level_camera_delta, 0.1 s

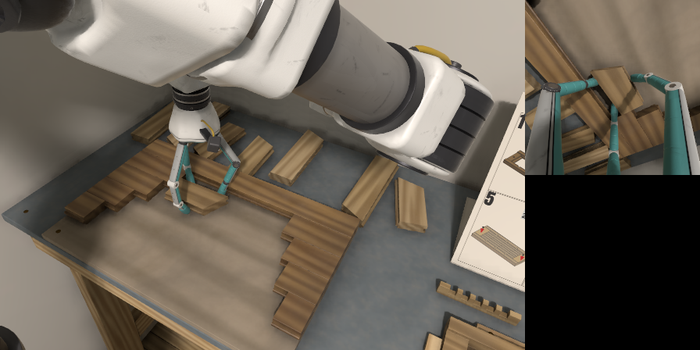R -105 538 572, 0 100 0, -100 0 0, 66, tips 0 -35 199, 41 22 201, -30 22 200. Base. Camera 563, 2 65 76, 100 -3 0

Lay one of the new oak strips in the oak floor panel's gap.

R499500500500500500503t500490500i500502498m491505500
